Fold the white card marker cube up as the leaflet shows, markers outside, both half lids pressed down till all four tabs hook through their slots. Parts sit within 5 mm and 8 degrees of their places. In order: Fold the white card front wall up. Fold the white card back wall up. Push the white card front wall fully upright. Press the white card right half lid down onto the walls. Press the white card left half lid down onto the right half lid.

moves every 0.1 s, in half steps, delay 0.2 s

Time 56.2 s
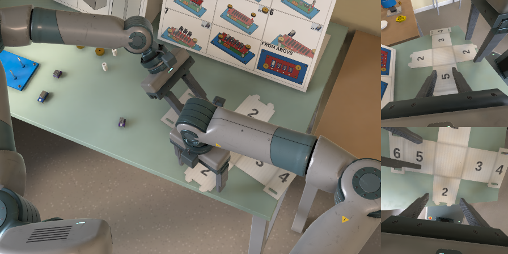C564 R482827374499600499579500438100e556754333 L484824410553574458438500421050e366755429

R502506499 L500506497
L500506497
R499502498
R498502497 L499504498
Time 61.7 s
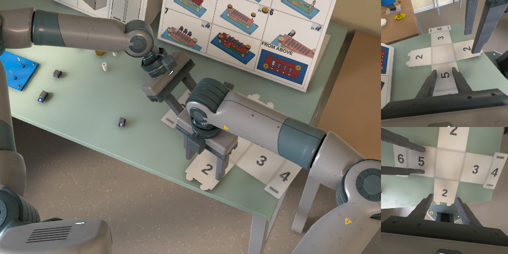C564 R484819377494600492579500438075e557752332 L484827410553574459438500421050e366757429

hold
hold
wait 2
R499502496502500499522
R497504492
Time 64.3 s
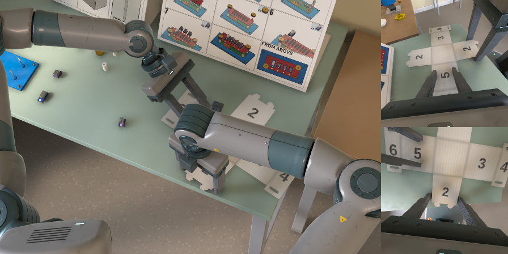C564 R482830373500600500579500438088e556755333 L484827410553574459438500421050e366757429

hold
R499502498501500502497
hold
R500502497500500500497
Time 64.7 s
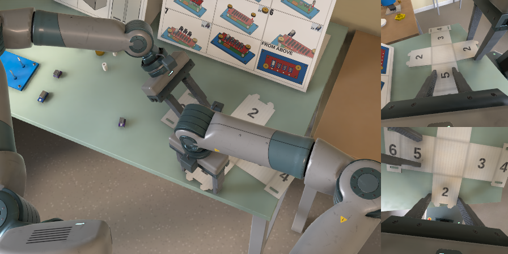C564 R482830373500600500579500438082e556755333 L484827410553574459438500421050e366757429

hold
R499502498500500500497
hold
hold
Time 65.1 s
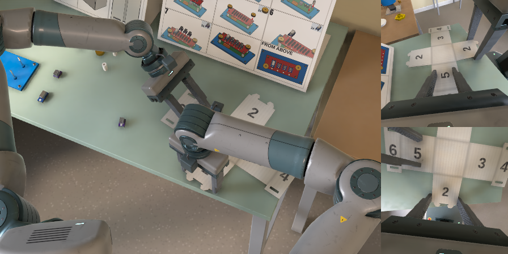C564 R482830373500600500579500438080e556755333 L484827410553574459438500421050e366757429

hold
R500498500
R500492500
R501486502
R501480502
R504478502
R504476502501500502500
R505474504498500504500
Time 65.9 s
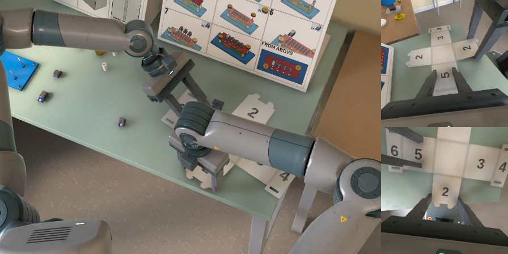C564 R482828374500600499579500438080e556754333 L484827410553574459438500421050e366757429

R505472504493500507500
R506472505490500510500
R507472507486500512500
R510472510485500513500
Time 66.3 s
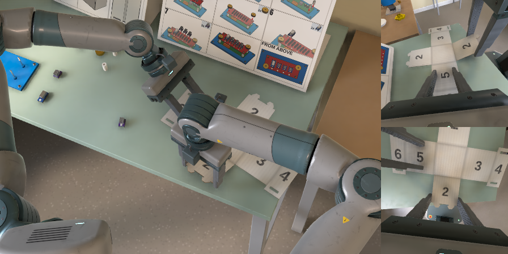C564 R482824375497600497579500438080e556753332 L484827410553574458438500421050e366757429

R511472512483500514500
R515474514483500514500
R516476516482500515500
R515478518482500515500
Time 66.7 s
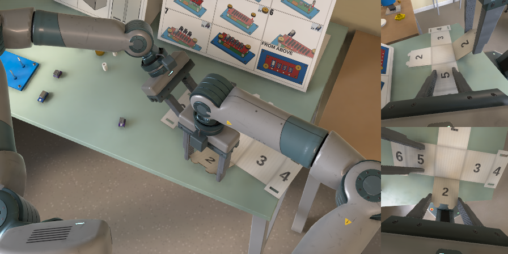C564 R484819377489598485579500439080e557754332 L484827410553574459438500421050e366757429

R514480520482502515500
R514482520482502515500
R515486518483502517500
R518490519483502517500
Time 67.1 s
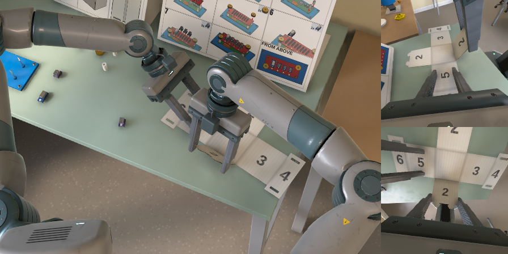C564 R487815380481595475579500439080e556756333 L484827410553574459438500421050e366757429

R518492519484502516500
R517494520483500514500
R515496518485500513500 L500504497501500502500
R514498517486500512500e477506516
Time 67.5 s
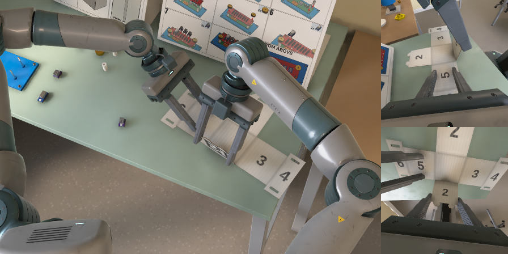C564 R490813384471588463579500439080e553760336 L484827410553574459438500421050e366757429

R512500514488502511500
R511500512491502509500e484492511
R510502508492502506500
R508502504
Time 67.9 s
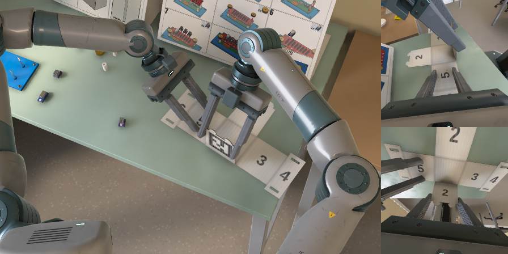C564 R492813387465582455579500439080e549761338 L484827410553574459438500421050e366757429

hold
hold
hold
R500502497502500499510
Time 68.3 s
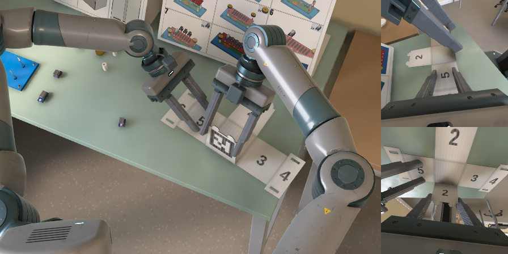C564 R493813388463580453579500439080e548760339 L484827410553574459438500421050e366757429

hold
hold
hold
hold
hold
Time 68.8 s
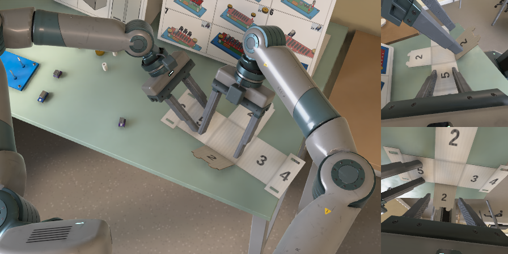C564 R493813388464581454579500439090e548760339 L484827410553574459438500421050e366757429

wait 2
R506498505503500498508
R512500514507500495500
R518500522510500493500
R524502527512500489500
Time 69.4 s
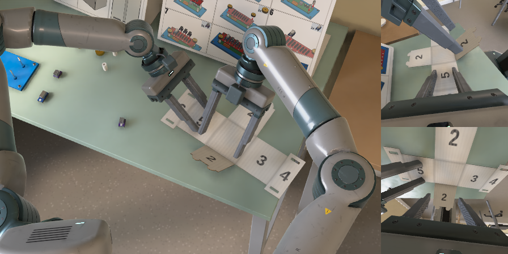C564 R493813388464581454579500439098e548759339 L484827410553574459438500421050e366757429

R527504532515500487500e492476503
R530506535518500485500
R532508539520500483500
R534510542522498482500
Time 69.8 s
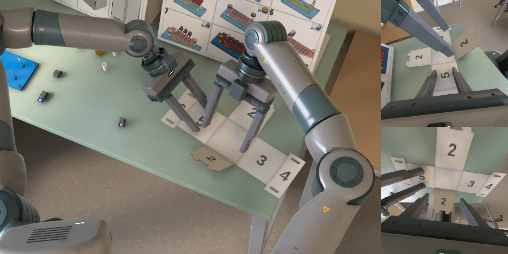C564 R497814393469587461579500439098e547756340 L484827410553574459438500421050e366757429

R537512545522498482500
R539514546523498481500
R542516549525500483500
R542516549525500483500
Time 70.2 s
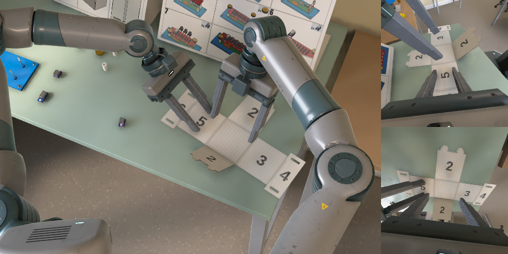C564 R502816401478593471579500439098e546753340 L484827410553574459438500421050e366757429

R541516547523500481500
R537516545523500481500
R534520542522500482500
R533526540520500486500
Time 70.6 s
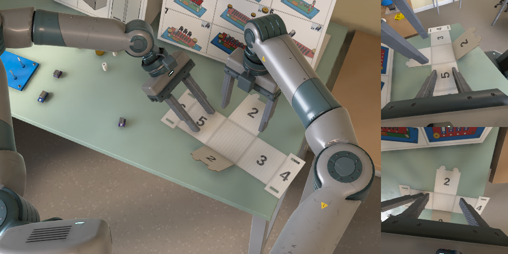C564 R509819410488598485580500439098e546752340 L484827410553574459438500421050e366757429

R531532534516500489500
R528536529515500490500
R524534524512500489500
R523528518510500490500
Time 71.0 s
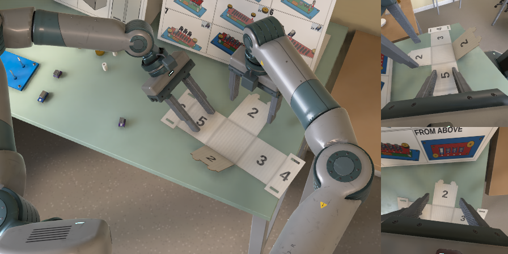C564 R515824417496600495580500439098e547753340 L484827410553574459438500421050e366757429

R514518512
R508510504
R503506500
R499506498
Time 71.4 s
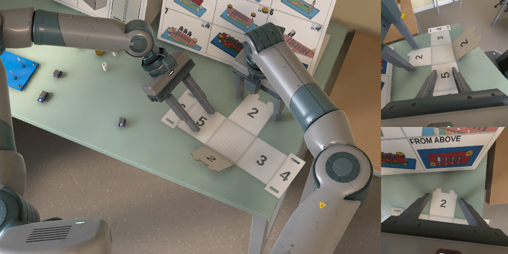C564 R518828420500600500580500439098e547754340 L484827410553574459438500421050e366757429

hold
hold
hold
R500500497501500502497
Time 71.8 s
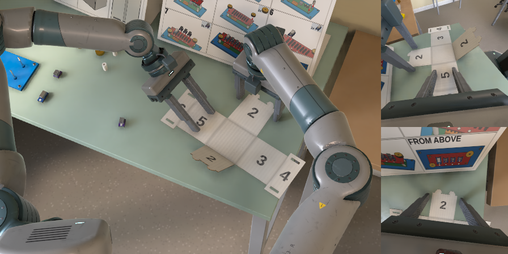C564 R518829421501600501580500439098e547755340 L484827410553574459438500421050e366757429

hold
R499500498500500500497
hold
R499500498502500499497
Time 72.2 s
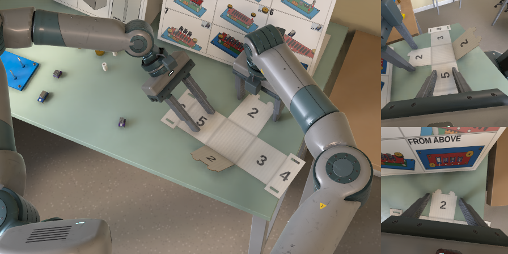C564 R518829420501600501580500439093e547755340 L484827410553574459438500421050e366757429

R499500498503500500497
hold
hold
hold
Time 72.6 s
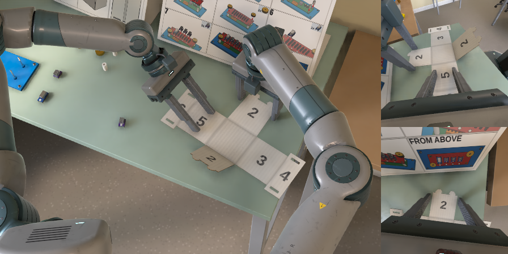C564 R518829421501600502580500440089e547755340 L484827410553574459438500421050e366757429

R502500499500500500497
hold
R502500499500500500497
hold
R500500497500500500497
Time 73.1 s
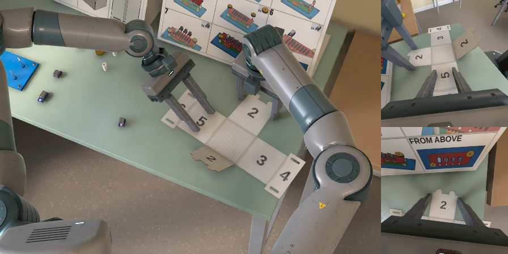C564 R518829421501600501580500440086e547755340 L484827410553574459438500421050e366757429

hold
R500500497500500500497
hold
hold
hold
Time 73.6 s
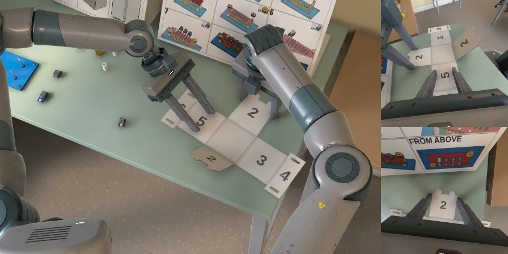C564 R518829421501600501580500440080e547755340 L484827410553574459438500421050e366757429

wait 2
R500496497505500497500
R500492497510500493500
R500486497515500490500
R500482497518500487500
R499480496521500485500
R499478496523500484500
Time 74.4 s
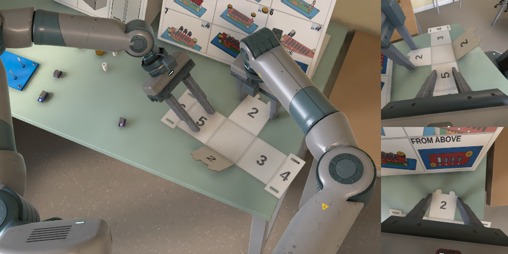C564 R518828421505600507580500440080e550752338 L484827410553574459438500421050e366757429

R497478492523500481497
R495476493523500481497e510466486
R495480493522500482500
R498482494520500483497
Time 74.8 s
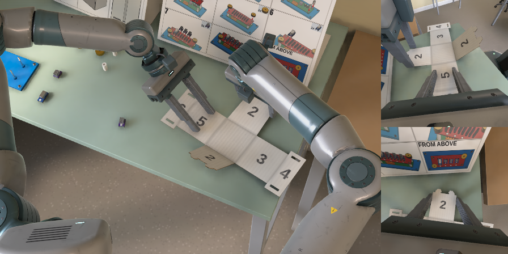C564 R518825420515597521580500440075e553747334 L484827410553574459438500421050e366757429

R498486494518500487500
R498488494515500490500
R498490494510500493500
hold
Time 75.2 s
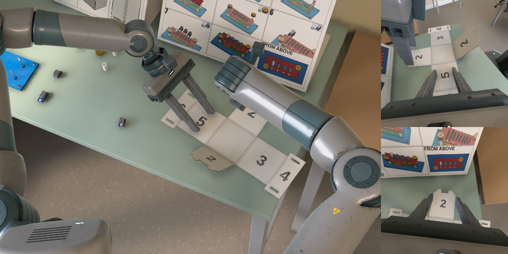C564 R517822419524592532580500440072e554743333 L484827410553574459438500421050e366757429

hold
hold
R503500505497500502463
R508500511493500505500
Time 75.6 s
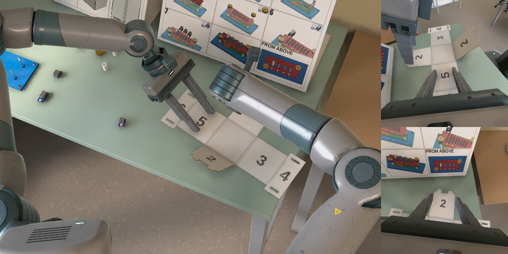C564 R517822419526590535580500440072e554743333 L484827410553574459438500421050e366757429

R517502520490500510500
R522502524486500512500
R527504528483500514500
R526502530482500515500
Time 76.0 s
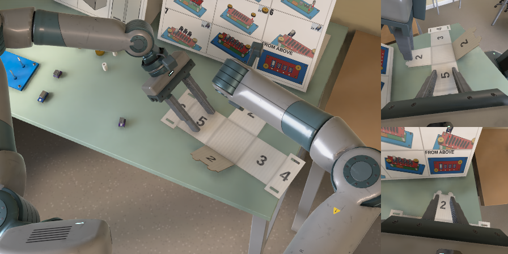C564 R518822422523592531580500440035e553744334 L484827410553574459438500421050e366757429

R524502527480500517500
R519504523480500517500
R516506516480500517500
R511506512480500517500
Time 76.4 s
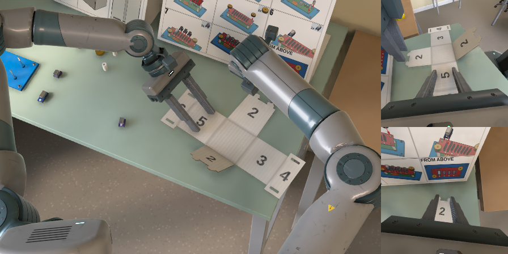C564 R523823427515597520580500439035e549748338 L484827410553574459438500421050e366757429

R507512507482500515500
R503516505483500514500
R503522500485500510500
R498526497489500508500
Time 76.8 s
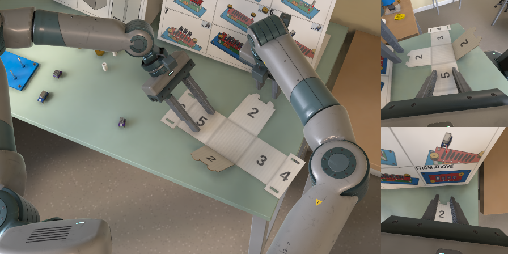C564 R524825429505600507580501439035e543753342 L484827410553574459438500421050e366757429

R499522496493500505500
R499514496
hold
R502504496
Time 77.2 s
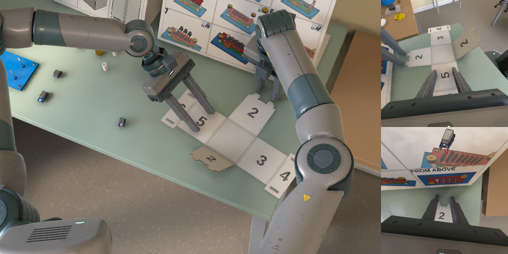C564 R524829429500600501580500439035e539756345 L484827410553574459438500421050e366757429

hold
hold
hold
R498500497
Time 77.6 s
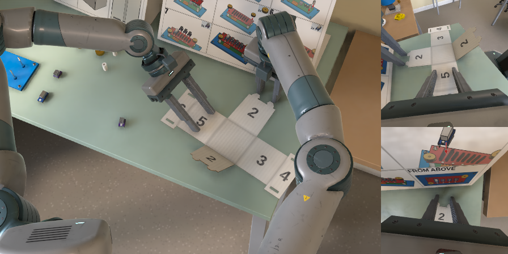C564 R524829429500600501580500439035e539757344 L484827410553574459438500421050e366757429

R497500495
R495500493
R494500492
hold
R497498495
R499494496
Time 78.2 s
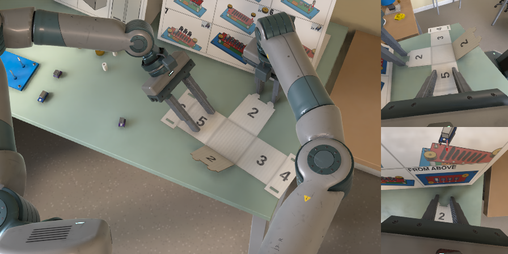C564 R524829429501600501580500439035e540756344 L484827410553574459438500421050e366757429

R498488494
R497480495
R497476495
R495472493
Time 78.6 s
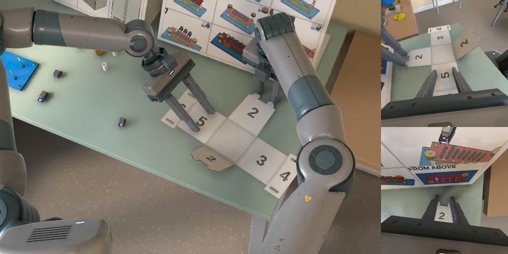C564 R524829429501600501579500439035e540755344 L484827410553574458438500422050e366757429

R493468490
R495466489
R495466489
R494468487
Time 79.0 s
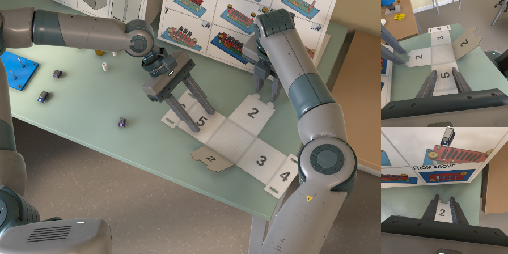C564 R523824428500600501580500439035e541753343 L484827410553574458438500422050e366757429

R490468485
R491470484
R491470484
R490474482
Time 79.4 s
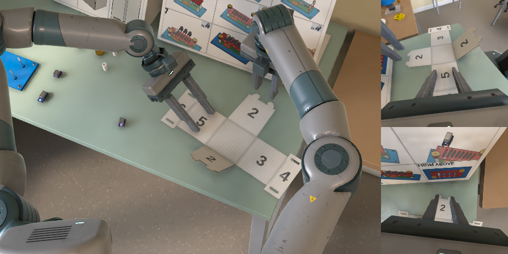C564 R522819426500600501580500439035e543749342 L484827410553574458438500422050e366757429

R487474482
R489478484
R490480485
R491486487
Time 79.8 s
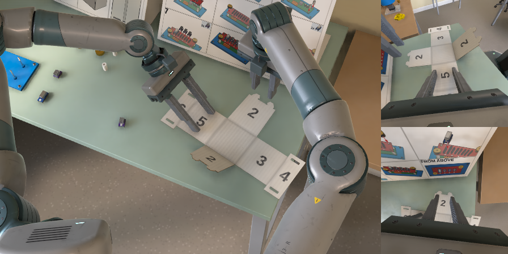C564 R520815423500600501579500439035e544747340 L484827410553574458438500422050e366757429

R492488489
hold
hold
hold
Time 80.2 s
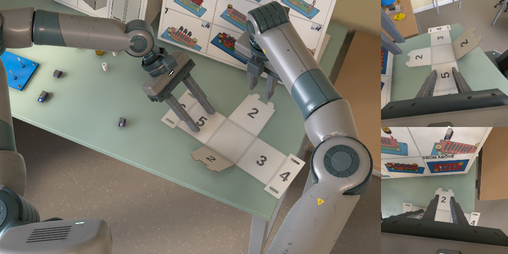C564 R518812422500600501579500439035e545745340 L484827410553574458438500422050e366757429

hold
R499504496500500500540
R499512496500500500540
R499522496500500500540
R499528496500500500520
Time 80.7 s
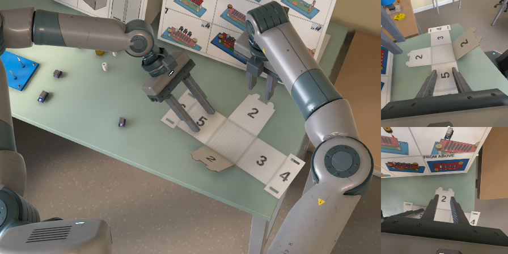C564 R518812421500600501580500439068e545746340 L484827410553574458438500422050e366757429

R498534494
R499538491
R498540494
R500540497
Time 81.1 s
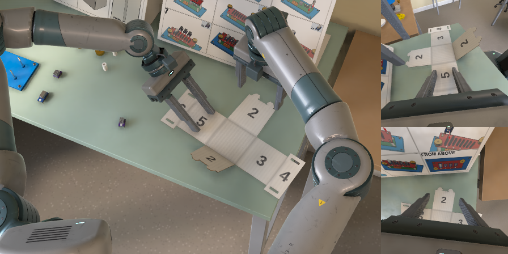C564 R518818421500600501580500439095e546749340 L484827410553574458438500422050e366757429

R500538500
R500534497
R499530496
R501524494
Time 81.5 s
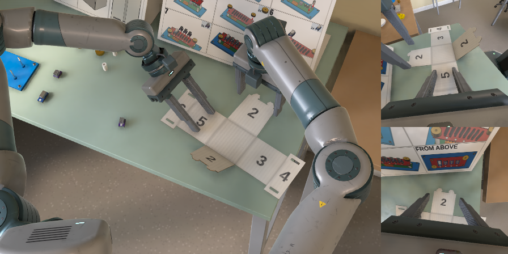C564 R518825421500600501579500439095e546753340 L484827410553574458438500422050e366757429

R499516496
R500510497
R499508498
R499506498
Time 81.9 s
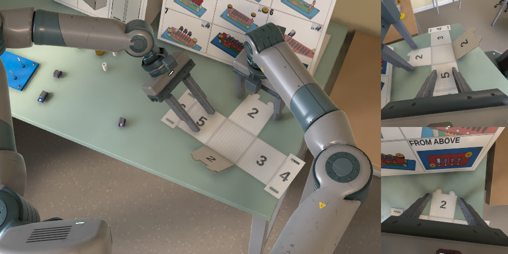C564 R518829420500600501579500439095e547754340 L484827410553574458438500422050e366757429

hold
R500502497500500500497
R500502497500500500496
hold
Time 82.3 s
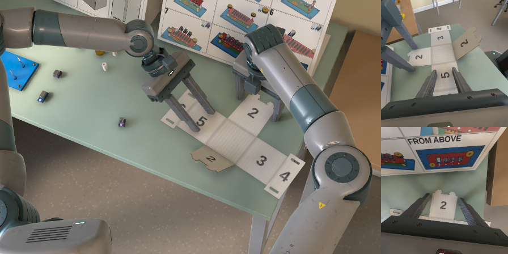C564 R518829420501600501579500439095e547755340 L484827410553574459438500421050e366757429

R499502498500500500497
hold
R499502498500500500497
hold
